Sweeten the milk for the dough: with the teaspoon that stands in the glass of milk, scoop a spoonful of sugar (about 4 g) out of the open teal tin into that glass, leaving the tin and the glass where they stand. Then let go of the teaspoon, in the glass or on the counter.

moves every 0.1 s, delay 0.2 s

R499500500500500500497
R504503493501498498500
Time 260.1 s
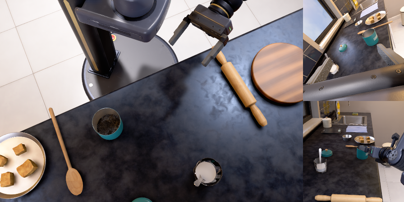C574 R526674335438527427432527568110e521586394

R511509483503496495494
R519514470505493492500
R527518459506490490494
R531518452507487488500
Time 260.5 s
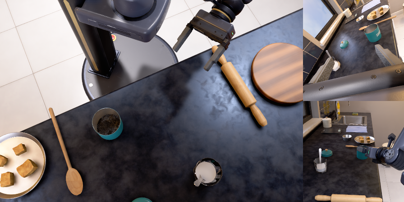C574 R530678328444534424430529565101e521587391

R533517448507485487493
R533513446506483488500
R532510445505482489492
R530506444505480489500
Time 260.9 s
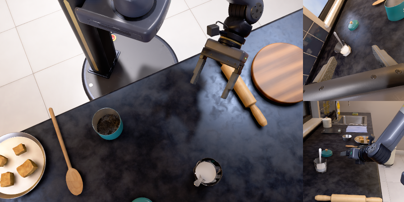C574 R544685305468549419423536553088e521589382

R528503442504478490491
R523499442503477491500
R517496443503475493490
R509493446503473494500
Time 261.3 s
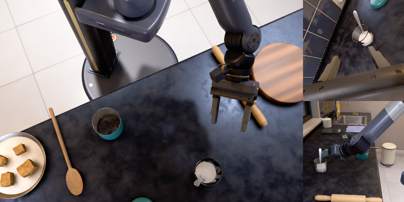C574 R556687280501557418416545531071e518592372

R500493452502473496490
R489493458502473498500
R479493465502473500497
R467493474503473501500
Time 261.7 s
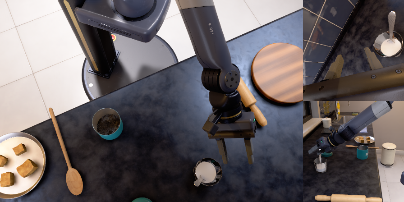C574 R557685261532559425413550502052e511594362

R456496483504473502500
R449499492505476503500
R450502500505480503500
R458502505504485503500
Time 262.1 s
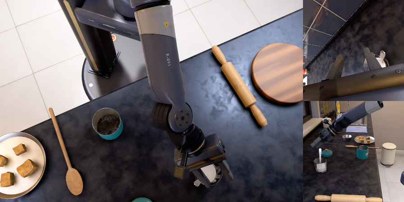C574 R541683251556563447418549470050e498598352

R467501506504490503500
R479500505503494502500
R492500503
R499500501500499500500
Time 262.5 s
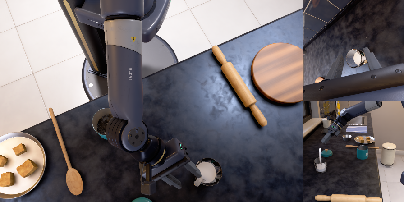C574 R524684252563569464423548457050e487601347

hold
R500500501500500500487
R503504500
R508512498500500500478
R513518496
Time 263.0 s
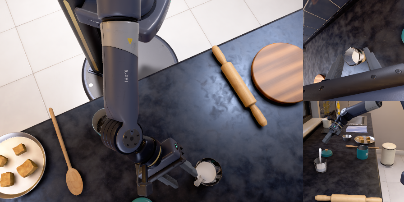C574 R523684253563569464424548456049e487601347

R515518494500500500491
R514517494
R512514494
R509509496
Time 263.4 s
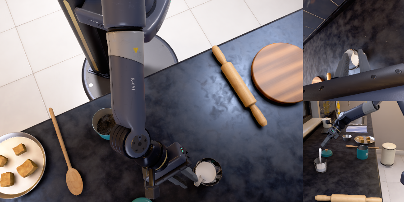C574 R528691251563569465424548456022e489605343

R507506498
R504502499
R501500500499500500503
hold
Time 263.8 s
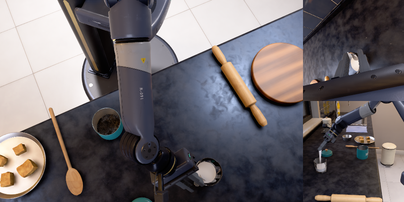C574 R532696248563569465424548456022e491608339

R500499501500500500475
hold
hold
hold
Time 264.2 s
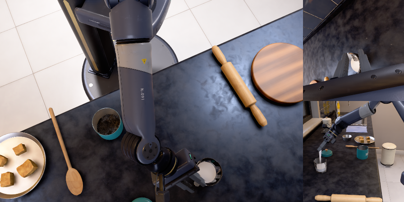C574 R532696248563569464424548456025e491609339

hold
hold
hold
hold
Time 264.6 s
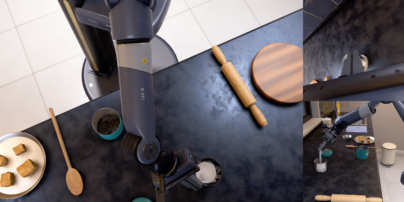C574 R533696248564569465424548456001e491609339

hold
R500492501499501501500
R501483502498501502500
R504470505497500504500
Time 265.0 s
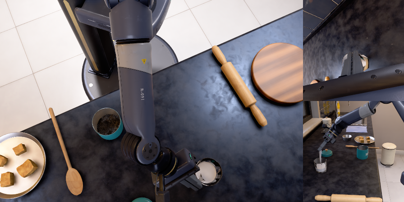C574 R533696248564568465424548456001e491608340

R504461507497500505500
R500454509497501505500
R492456512498503504500
R476466518498507503500
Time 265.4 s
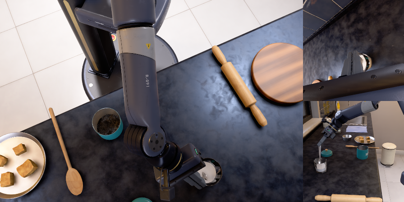C574 R534682250559570461421542455001e492599349

R460479523499510502500
R454488526499512501500
R452492527499513501500
R452495528500513501500
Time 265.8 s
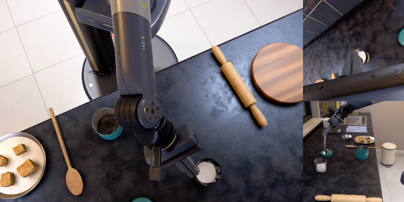C574 R524670257553572454416538462001e489591360

R452496528500512501500
R451497528500513501500
R452498527500513502500
R452500528500513502500
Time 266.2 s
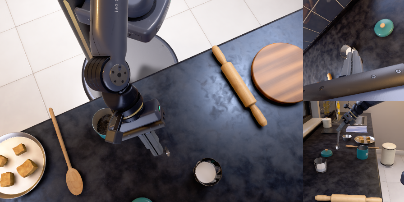C574 R500667271541572443409536481001e483583379

R451501528500513502500
R451502528500513502500
R452503527500513501500
R456505525500513501500
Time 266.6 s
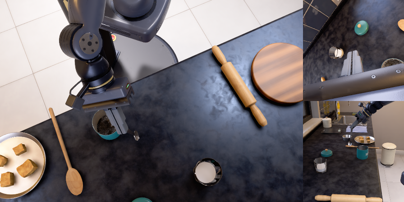C574 R482667281529572437406535497001e482580388

R460507522500511502500
R470510517501508502500
R479511512501506501500
R489507506500504500500
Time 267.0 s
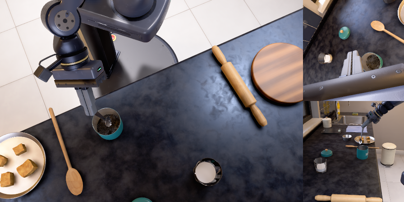C574 R463669293516572432407533514001e482579396

hold
hold
hold
hold
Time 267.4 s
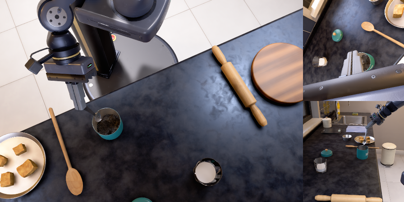C574 R457672296511572432408533519001e481579397

R500510500500500501500
R500520499
R500529499501500501500
R500534500
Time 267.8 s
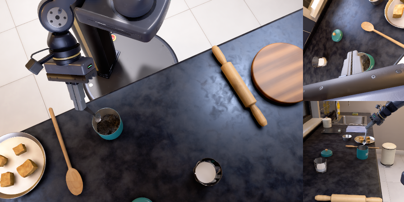C574 R457673296511572432407532519001e481579396

R500533500500500501500
R500527501
R501521501
R500515501
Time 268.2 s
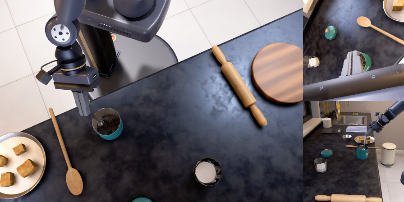C574 R457687295510573432407531520001e476581386

R500507500
hold
hold
hold
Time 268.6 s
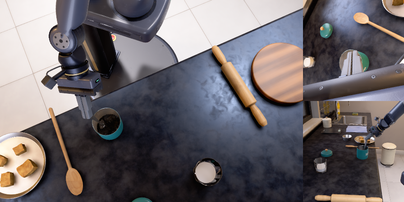C574 R457694296510573432407531520001e474583381

hold
R501499500
R502499500
hold
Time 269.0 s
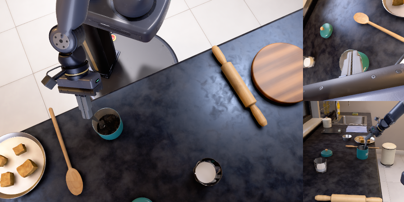C574 R457694296510573432407531520001e474583381

hold
hold
hold
R500501500
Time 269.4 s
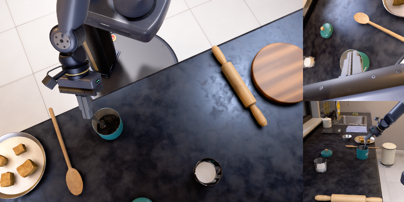C574 R457693296510573432407531520001e474583381

R500503500
R500505500
R500506501
R501506501
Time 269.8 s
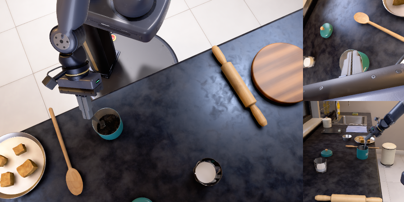C574 R457694296510573432407531520001e474583380

R501506500
R501500500
hold
hold
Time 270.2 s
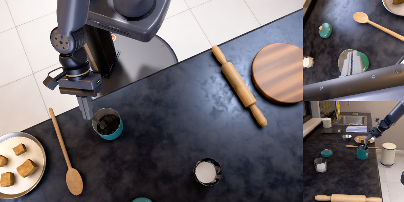C574 R457696296510572432407531519001e473584379

hold
hold
hold
hold
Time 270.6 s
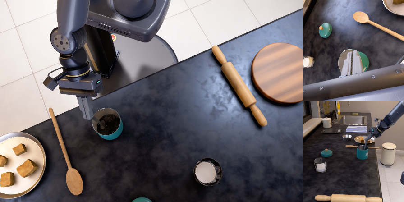C574 R457696296510573432407531520001e473584379

hold
hold
R497504501498500488500
R494508502496500478500
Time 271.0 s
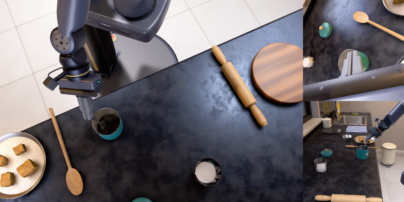C574 R457696296510573432407531520001e473584379

R495511501496500476500
R500512500496499479500
R502511500496499483500
R502509500497500486500
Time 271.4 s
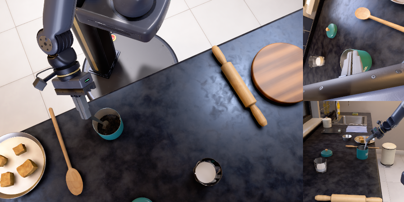C574 R455698296527565429417554518001e464588374

R502508500498500488500
R502506500498500491500
R500503500499500493500
R499501500499500494500
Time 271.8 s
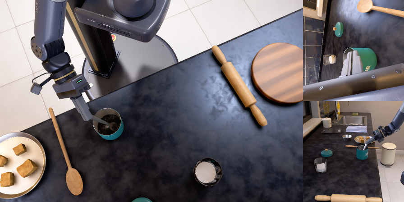C574 R455702296541553426432572514001e454594367

R496499501499500491500
R493496502498500488500
R490496502497500485500
R490496502496500483500
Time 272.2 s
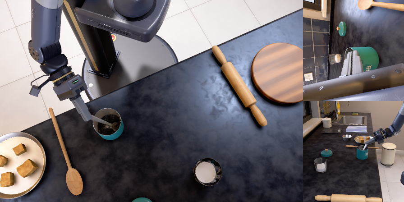C574 R455703296547546425441580512001e449598365

R492492502497500486500
R495486502498500490500
R495483502498500491500
R493484501498500489500
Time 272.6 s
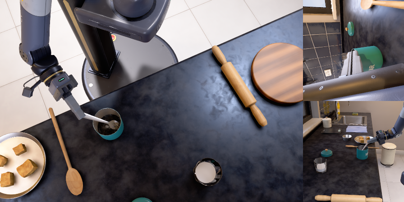C574 R450700297556531423461592508001e441604363

R491488502498500488500
R490492502497500488500
R494495501498500492500
hold
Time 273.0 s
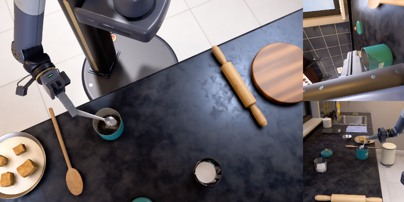C574 R447694298560519422476597505001e438605365

hold
R501500501
hold
hold
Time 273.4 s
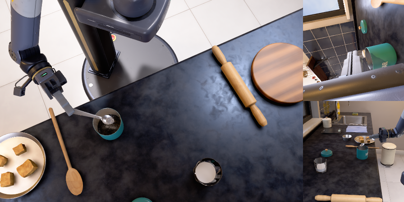C574 R445693298561513422483598504001e435607365

hold
hold
hold
hold
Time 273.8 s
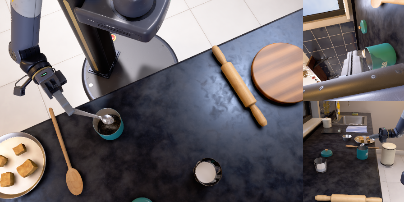C574 R445693298561513422483598504001e435607365

hold
R502499499
R505493497500499499500
R509488494500498499500
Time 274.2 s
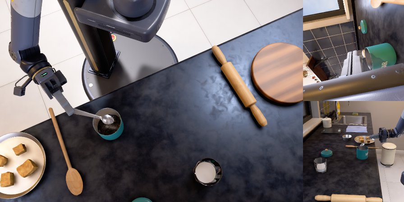C574 R445693298561513422483598504001e435607365

R519486486500495499500
R528486478499491499500
R536489473499489499500
R540491470500489499500
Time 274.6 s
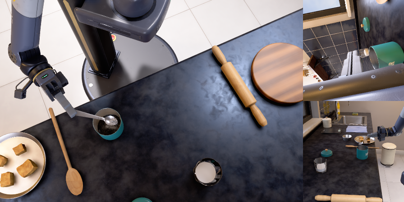C574 R449688295564513424484599503001e439605363

R542494469500489500500
R543495469500488500500
R542496470500488501500
R543497470500488501500
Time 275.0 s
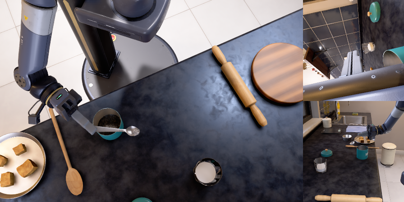C574 R466685281576512437485599500001e448606354

R543499471500489501500
R543499471499489502500
R543500472499489502500
R543501472499489502500
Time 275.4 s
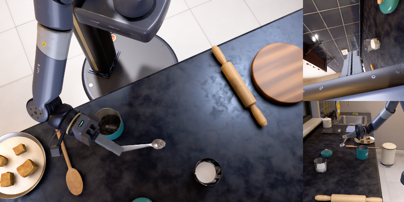C574 R487684266587513453483599497001e459612342

R543501473499489503500
R543502474498489504500
R544503475497490506500
R543505477496491508500
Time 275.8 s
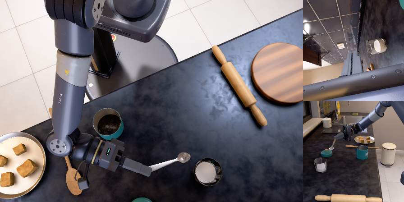C574 R503684255593516467481598493001e466618334

R532504485493493511500
R521502494491496514500
R512497502491499515500
R509493505491500516500
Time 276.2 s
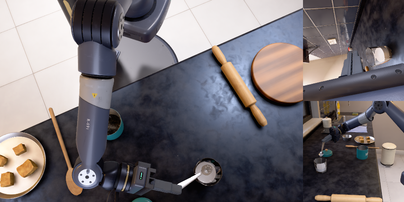C574 R521686245594526480471594483001e476625328

R508492506490500516500
R509492506490500516500
R509494507491500515500
R510494508492500514500
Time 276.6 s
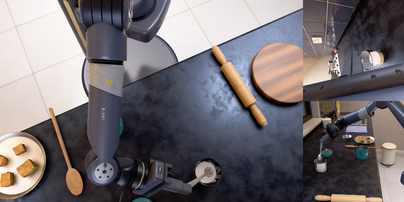C574 R526684246585547475448579469001e482613335

R509496507493501513500
R508497505494501510500
R505498503496500505500
hold
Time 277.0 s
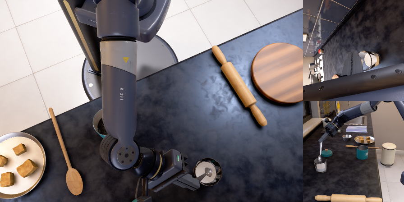C574 R530682249575559469434565462001e486607341

hold
hold
hold
hold
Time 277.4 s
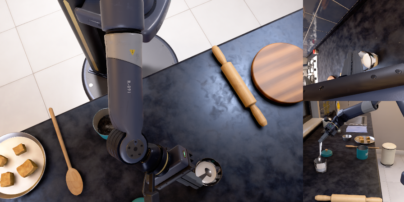C574 R531682249572561467431560460001e488605343

hold
R499500502
hold
R500499501
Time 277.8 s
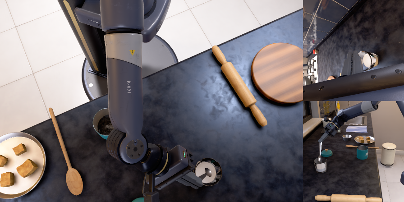C574 R531682249572561467431560460001e488605342

hold
hold
R501487502499500502500
R498474505498501504500
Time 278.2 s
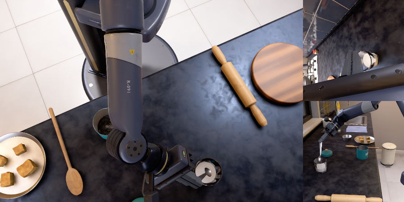C574 R531682250572561467431560460001e488605343

R481472515497506505500
R461477524497511506500
R449482530497514506500
R445487532498515507500
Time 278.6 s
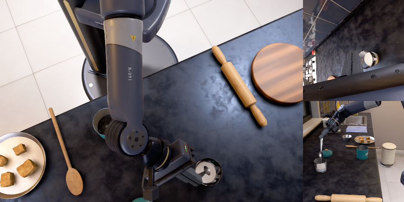C574 R528674252568564463427556461001e487599350

R444492532498515508500
R444494531498516508500
R442495532499517508500
R442497532499517509500
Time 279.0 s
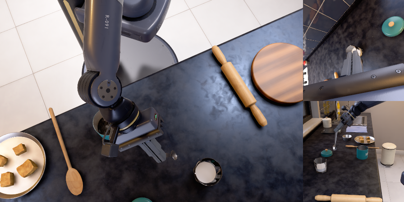C574 R505668265552568447415546476001e483587369

R441500531500517510500
R441504530500517509500
R442510529501517509500
R447519526501516509500
